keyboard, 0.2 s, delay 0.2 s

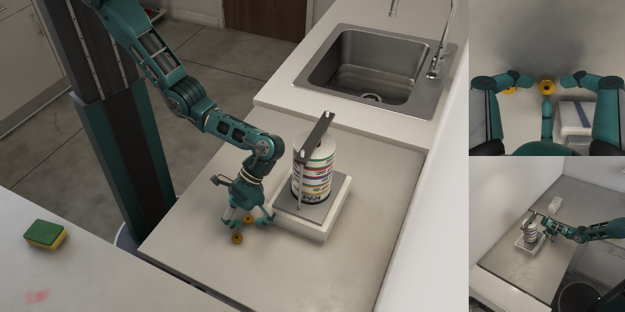R -25 920 673, 0 100 0, 84 0 54, 47, tips 0 -32 136, 28 16 137, -28 16 137. Base. Camera 932, -5 71 71, 100 7 0

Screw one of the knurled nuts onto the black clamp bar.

> f3 s1 x6 thumb 0 -1 1 index 1 1 1 middle 0 0 1
